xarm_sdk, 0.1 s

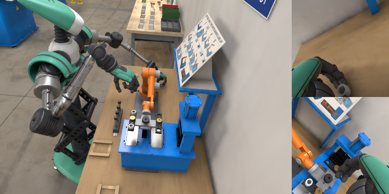R 399 -305 474, 1 0 -100, 98 20 1, 37, tips 15 21 124, 24 73 125, 7 73 126, -10 40 66, -21 39 60. L 608 371 22, -1 0 -100, -92 -40 0, 20, tips 15 -30 124, 24 -64 126, 6 -65 125, -10 -40 65, -22 -39 59. Base. Camera 491 -976 1005, 0 77 -64, 100 5 6
right.set_servo_cartesian([399.3, -304.5, 473.6, 179.5, 0.1, 101.6])
right.set_gripper_position(329)
right.move_thumb(15.0, 20.7, 124.2)
right.move_index(23.9, 72.7, 125.1)
right.move_middle(6.6, 73.0, 125.5)
right.move_ring(-10.2, 40.0, 66.2)
right.move_little(-21.5, 38.6, 59.8)
left.set_servo_cartesian([607.8, 371.2, 22.0, 179.7, 0.2, -66.5])
left.set_gripper_position(173)
left.move_thumb(14.6, -29.9, 124.3)
left.move_index(23.5, -64.2, 125.9)
left.move_middle(6.0, -64.6, 125.0)
left.move_ring(-9.9, -40.3, 65.3)
left.move_little(-21.5, -39.2, 59.2)
base.move(0.0, 0.0, 0.0)

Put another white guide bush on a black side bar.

right.set_servo_cartesian([399.4, -304.3, 473.5, 179.5, 0.1, 101.6])
right.move_thumb(15.0, 20.0, 124.2)
right.move_index(23.9, 73.1, 125.1)
right.move_middle(6.6, 73.7, 125.5)
right.move_ring(-10.2, 40.0, 65.9)
right.move_little(-21.0, 39.1, 59.5)
left.set_servo_cartesian([607.9, 371.3, 22.7, 179.7, 0.2, -66.5])
left.set_gripper_position(26)
left.move_thumb(16.5, -44.3, 119.9)
left.move_index(22.9, -56.2, 123.2)
left.move_middle(5.9, -58.4, 122.5)
left.move_ring(-9.9, -40.3, 62.8)
left.move_little(-20.4, -39.2, 56.7)
base.move(0.1, 0.1, 0.0)
